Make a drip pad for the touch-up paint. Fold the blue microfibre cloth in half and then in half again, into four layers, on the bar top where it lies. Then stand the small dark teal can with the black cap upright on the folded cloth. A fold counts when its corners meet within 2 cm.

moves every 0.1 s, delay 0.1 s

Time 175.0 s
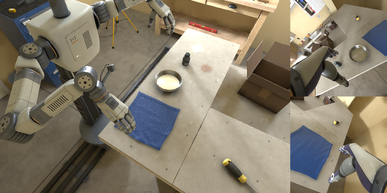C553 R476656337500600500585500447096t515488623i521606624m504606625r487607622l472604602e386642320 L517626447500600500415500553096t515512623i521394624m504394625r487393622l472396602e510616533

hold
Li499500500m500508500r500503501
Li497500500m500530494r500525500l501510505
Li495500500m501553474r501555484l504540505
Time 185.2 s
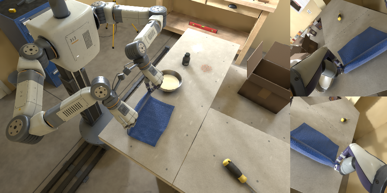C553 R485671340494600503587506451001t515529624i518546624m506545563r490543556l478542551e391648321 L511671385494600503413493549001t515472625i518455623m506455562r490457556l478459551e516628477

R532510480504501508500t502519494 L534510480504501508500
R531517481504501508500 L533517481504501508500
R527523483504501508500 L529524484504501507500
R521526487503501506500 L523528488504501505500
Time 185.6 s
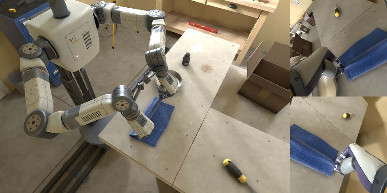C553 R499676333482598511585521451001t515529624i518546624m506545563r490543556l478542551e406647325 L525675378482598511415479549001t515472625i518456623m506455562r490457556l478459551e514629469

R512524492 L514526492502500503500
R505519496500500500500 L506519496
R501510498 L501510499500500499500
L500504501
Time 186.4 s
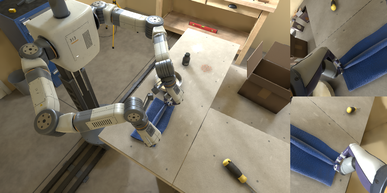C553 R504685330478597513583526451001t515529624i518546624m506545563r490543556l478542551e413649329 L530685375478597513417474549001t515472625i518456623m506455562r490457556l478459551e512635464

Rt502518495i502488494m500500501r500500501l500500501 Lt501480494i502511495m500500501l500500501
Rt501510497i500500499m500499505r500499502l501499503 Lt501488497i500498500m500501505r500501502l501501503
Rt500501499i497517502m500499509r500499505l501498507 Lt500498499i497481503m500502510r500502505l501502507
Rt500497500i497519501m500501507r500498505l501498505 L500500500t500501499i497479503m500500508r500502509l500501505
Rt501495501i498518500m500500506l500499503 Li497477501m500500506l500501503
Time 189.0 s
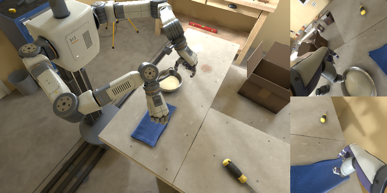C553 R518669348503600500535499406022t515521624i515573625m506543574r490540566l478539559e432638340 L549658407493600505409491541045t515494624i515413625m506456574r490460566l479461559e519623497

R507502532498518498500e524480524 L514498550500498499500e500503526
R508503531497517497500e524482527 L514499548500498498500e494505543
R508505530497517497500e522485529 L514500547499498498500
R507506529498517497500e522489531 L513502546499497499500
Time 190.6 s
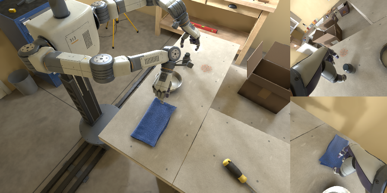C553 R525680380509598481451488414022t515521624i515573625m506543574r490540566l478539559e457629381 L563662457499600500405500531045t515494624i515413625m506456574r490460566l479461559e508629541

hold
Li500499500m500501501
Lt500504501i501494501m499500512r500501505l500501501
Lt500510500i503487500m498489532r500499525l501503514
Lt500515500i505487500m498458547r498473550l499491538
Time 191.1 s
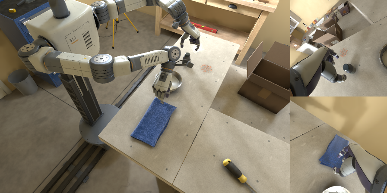C553 R525680380509598481451488414022t515521624i515573625m506543574r490540566l478539559e457628381 L562661457499600500405499531046t515495624i515411626m506457577r490460567l479461559e508629541

Lt500514498i505488498m499445538r497446550l495459547
Lm500455517r497437528l491439530
Lm500477502r500457505l494448506
Lm500488499r501481498l499474495
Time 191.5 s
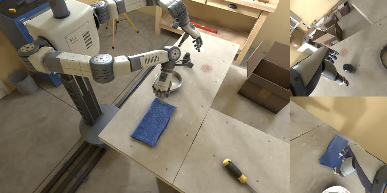C553 R525680380509598481451488414022t515521624i515573625m506543574r490540566l478539559e457628381 L562661457499600500405499531095t515511623i521397625m504406626r487413624l474426610e508629541

Lm500492500r501493499l501490496
Ll500495497
Ll499496498
hold
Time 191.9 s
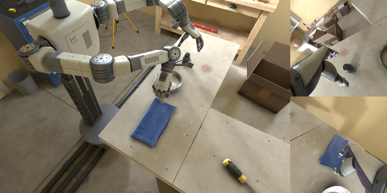C553 R525680380509598481451488414022t515521624i515573625m506543574r490540566l478539559e457628381 L562661457499600500405499531096t515512623i521397625m504394625r488393622l473399604e508629541

hold
hold
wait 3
R500503500
R499511500501500499500
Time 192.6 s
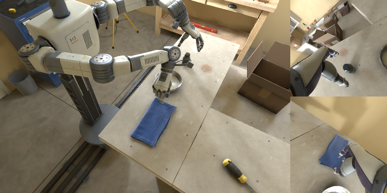C553 R525680380509598481451488414022t515521624i515573625m506543574r490540566l478539559e457628381 L562661457499600500405499531096t515512623i521397625m504394625r488393622l472396602e508629541

R498519500
R499521499
R500518499
R500511500
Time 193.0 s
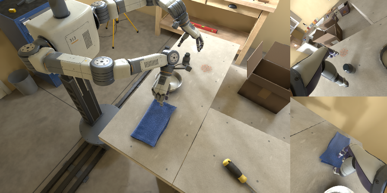C553 R524686380510598482451489413022t515521624i515573625m506543574r490540566l478539559e457632380 L562661457499600500405499531096t515512623i521397625m504394625r488393622l472396602e508629541

R500505500
R500503500
R500503499t500505500i500496500
R501503499500500500500
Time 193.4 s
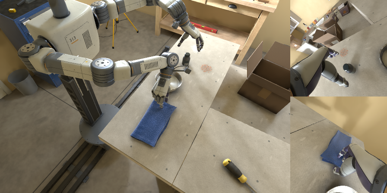C553 R524689380510598482451489413022t515522624i515573625m506543574r490540566l478539559e457633380 L562661458500600500405500531096t515512623i521397625m504394625r488393622l472396602e508629541

Ri500495500
Rt500505500i500495500
Rt500505500i500495500
Rt500505500i500495500
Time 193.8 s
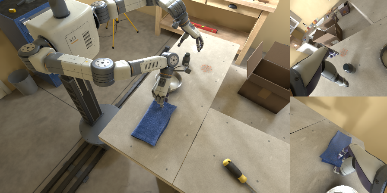C553 R525689380510598482451489413017t515524625i515569625m506543574r490540566l478539559e457633380 L562661458500600500405500531096t515512623i521397625m504394625r488393622l472396602e508629541

Rt500506500i500494500
R500504499t500506500i500494500
Rt500506500i501493500
Rt500507499i501493499
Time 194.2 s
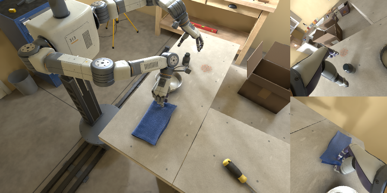C553 R525689380510598482451489413010t515529625i515564626m506543574r490540566l478539559e457633380 L562661457500600500405500531096t515512623i521396625m504394625r488393622l472396602e508629541

R500503499t500507499i501492499
Rt500506499i501493499
R501504500t500505500i501494500
Rt499504500i500499500
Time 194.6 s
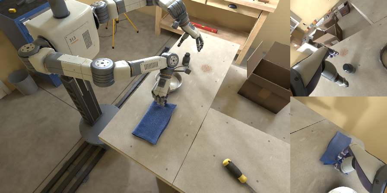C553 R524689379510598481451489414000t516535624i516558626m506543574r490540566l478539559e457634380 L562661457500600500405500531096t515512623i521396625m504394625r488393622l472396602e508629541

R501503501t499505500i500500499
Rt500506500
R501504500t500507499
R500504500t500508499
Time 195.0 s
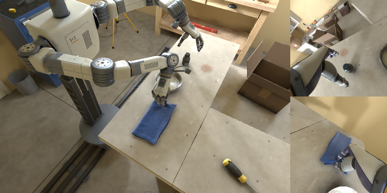C553 R525689379510598481451488414000t515538625i516559626m506543574r490540566l478539559e457634380 L562661457500600500405500531096t515512623i521396625m504394625r488393622l472396602e508629541

hold
Rt500507497i501493498m500500499
Rt501513495i502486496m500500497r500500497l501500498
Rt502519492i503480493
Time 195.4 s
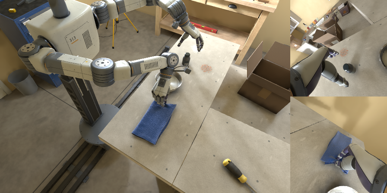C553 R525689380510598481451488414000t515541625i516560626m506543574r490540566l478539559e457634380 L562661458500600500405500531096t515512623i521396625m504394625r488393622l472396602e508629541

Rm500500497r500500497l501501497
Rm500500497r500500497
Rm500500497l501500498
Rm500500497r500500497l500500498
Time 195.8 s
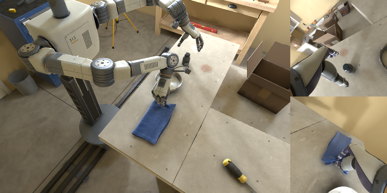C553 R524689379510598481451488414000t515541625i516558626m506544570r490540562l479540556e457634380 L562661457500600500405500531096t515512623i521396625m504394625r488393622l472396602e508629541

Rm500500497l500500498
Rm500500497r500501497l500500498
Rm500500497r500501497l500501498
Rm500500497l500501498
Rm500500497r500501498l500501498
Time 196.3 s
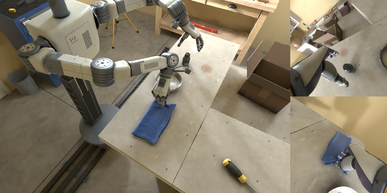C553 R524689379510598481451488414000t515541625i516558626m506544566r490541558l478541553e457634380 L562661457500600500405500531096t515512623i521396625m504394625r488393622l472396602e508629541

Rm500501498
Rr500501499
Rm500501499r499501499
Rr499502499
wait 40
R500494499 Lt500493502i500503501m500504500r500504500l501502501
R498484496 Lt500483502i500512501m500512500r500512500l501509505
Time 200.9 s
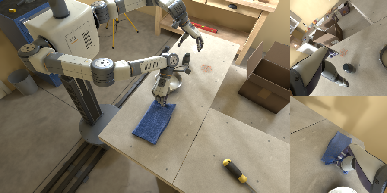C553 R524689379510598481451488414000t515541625i516558626m507545563r490543556l478541551e457634380 L562661457500600500405500531096t515512623i521396625m504394625r488393622l472396602e508629541

R496474491
R492468485501500500500 Lt500489500i500510499m500512500r500510499l500507503
R488468479504499498500 Lt500502500i500497500m500501500r500506500l500504502
R484472472507499496500e479473460 Lt500496500i500501500m500503500r500507500l500506502
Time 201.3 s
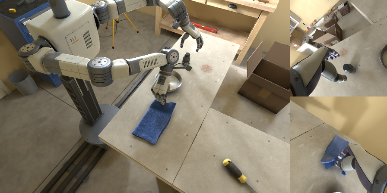C553 R522678375510598483451490413000t515541625i516558626m507545563r490543556l478541551e453625371 L563661457499600500405499531072t515495625i521409626m504407625r488406622l472405607e508629541

R482479467508498495500e474471458 Lt500498500i500503500m500505500
R481485465509498496500e469472460 Lt500498499i500502499m500505499l500503501
R480493463510498496500e467475462 Lt500499500i500502500m500504500
R479499463510498495500e465484462 Lt500499500m500501500
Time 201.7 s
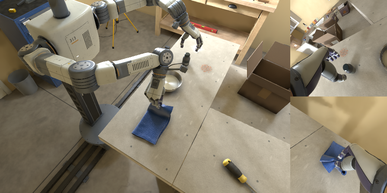C553 R515670361517598495454504412000t515541625i516558626m507545563r490543556l478541551e441613353 L562661457499600500405499531069t515495625i521410626m504412625r488412622l472410609e508629541

R479506464510498495500 Lt501491500i500505500m500503500
R481513465510498495500 Lt500498500i500500499m500501500
R484521469509498496500 Lt500492500i500503500m500503500
R487526476508498496500 Lt500504500i500499500m500499500
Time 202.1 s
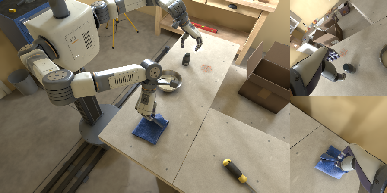C553 R508672348524597508457518412000t515541625i516557626m507545563r490543556l478541551e430613341 L562661457499600500405500531061t515489625i521413625m504414625r488412622l472410609e508629541

R492524485
R496518493
R499510499
hold
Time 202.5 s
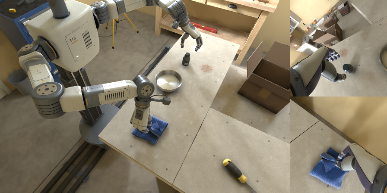C553 R504682341527595516459526413000t515541625i516557626m507545563r490543556l478541551e423619334 L562661457499600500405499531064t515492625i521412625m504413625r488412622l472410609e508629541

R500500500
hold
Lt500501500
hold
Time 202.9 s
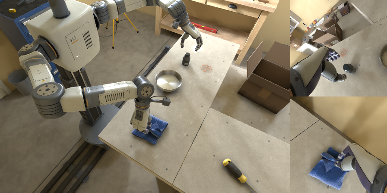C553 R504683341527595516459526413000t515541625i516557626m507545563r490543556l478541551e423619334 L563661457499600500405499531065t515493625i521412625m504413625r488412622l472410609e508629541

Rt501516493i503485494m500500501r500500501
Rt500504497i501494497m500500502l500500502
Rt500491499i500505499m500499506r500498505l501497505
Rt499487500i498509500m500499506r500497508l501498505
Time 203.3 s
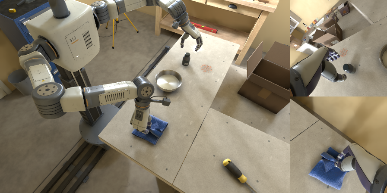C553 R504683341527595516459526413000t516539624i516557625m507545564r490543557l478541552e423619334 L563661457499600500405499531066t515494625i521412625m504413625r488412622l472410609e508629541

Rt499487500i498510501l500499503
Rt500492500i499506501m500500502r500499505l500500502
Rt500498500m500500502l500500502
hold
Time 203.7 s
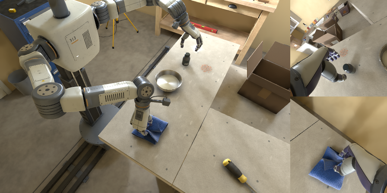C553 R504683341527595516459526413014t515527624i515567626m507544570r490540565l478539557e423619334 L562661457499600500405499531066t515494625i521412625m504413625r488412622l472410609e508629541

R498500497t500495500i500506500m500500502l501500502 L500505499
R495500491m500500502 L499513498
R491499483499500501500t500495500i500504500m499500502 L499521497t500496500i500505500m500505500r500505500l500505500
R486498474497500501500m499500502 L499526497500500499500
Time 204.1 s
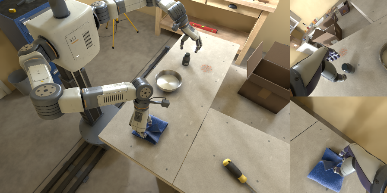C553 R503683338527595516459526413020t515523624i515572626m507544572r490540566l479539559e421619333 L562665457499600500405499531066t515494625i521412625m504413625r488412622l472410609e508630541

R485488473496500502500 L499529498
R487472478494500504500 L499530499i500501500m500501500
R490458485493497504500 L500527500t500492500i500504500m500502500
R490452490495491504500 L500522501t500498500i500502500m500501500
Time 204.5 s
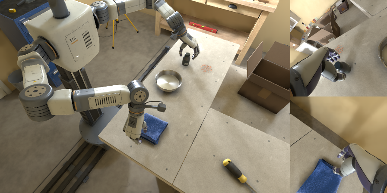C553 R497674328523597509459518411022t515521624i515572626m506544574r490540566l479539559e416616331 L562677456500600500405500531057t515490625i521417625m504418625r488417622l472415609e508634541

R484455489497487504500 L500513501t500493500i500505500m500503500r500507500l500507500
R474462484497485504500 L499506500t500496500i500505500m500505500r500505500
R465470478497485504500 L499501499i500505500r500505500l500506500
R461479475497485504500e455491489 Lt500501500i500505500m500505500r500505500l500506500
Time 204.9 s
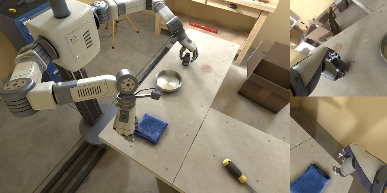C553 R488657322516598507476511403022t515521624i515572626m506544574r490540566l479539559e407608329 L562682456500600500405500531046t515483625i521423626m504422625r488422622l472421609e508636542

R459486473497485504500 Li500505500m500505500r500505500l500506500
R458491474497486504500 Li500505500m500505500r500505500l500506500
R457496474497486504500 Li500506500m500505500r500506500l500506500
R458501474497485504500 Li500499500m500505500r500506500l500505500
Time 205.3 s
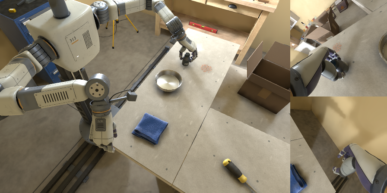C553 R470651310509599505497505400022t515521624i515572626m506544574r490540566l479539559e386606323 L562682456500600500405500531041t515485625i521428626m504428625r488427622l472428609e508636542

R463506477497484504500 Li500498500m500505500r500506500l501505500
R473509483497485504500 Lt500495499i500503499m499500500r500505500l501502500
R483509489497488504500 Lt501486498i500509499m500501499
R492508495498491503500 Lt501479496i500512497m500503498
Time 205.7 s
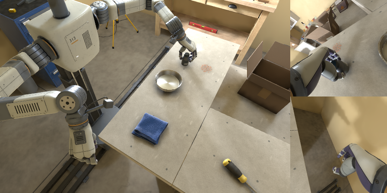C553 R456654301502600502519501402022t515521624i515572626m506544574r490540566l479539559e368613321 L562682456500600500405500531040t515484625i521430625m504430626r488435622l473433609e508636542

R498506499499495501500 Lt501483497i500509498m500505498
R500503500500498500500 Li499510498m500506498r500501500l500502500
hold
hold
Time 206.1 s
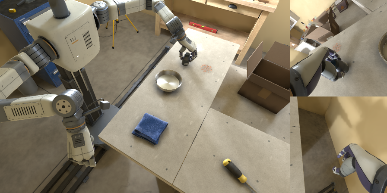C553 R455655300501600501526500403022t515521624i515572626m506544574r490540566l479539559e364615321 L562682456500600500405500531037t515482624i521430625m504429625r488436622l473434609e508636542

hold
L500489500
L500477499
L497463495500501500500t500483497i500511497
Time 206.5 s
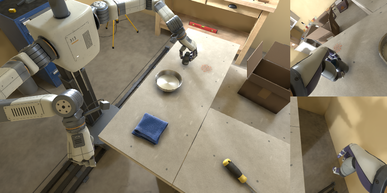C553 R455655300501600501526501403022t515521624i515572626m506544574r490540566l479539559e364615321 L562679456500600500405500531037t515482624i521430626m504430625r488436622l473435609e508636542

L493457488500502500500e505485490
L487464475500504500500t501481496i500512497m501507498e509485481
L481476462500506500500t502479496i499513497e512488473
L476488454500507500500t502478495m500508498
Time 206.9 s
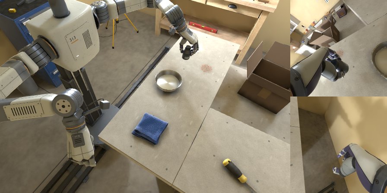C553 R455655300501600501526500403022t515521624i515572626m506544574r490540566l479539559e364614321 L558664449500600500406500535037t514482624i521431625m504430625r488436622l473435609e510630538

L475495452500507500500m500508498
L474500451500508500500
L475500452500508500500
L474500452500507500500
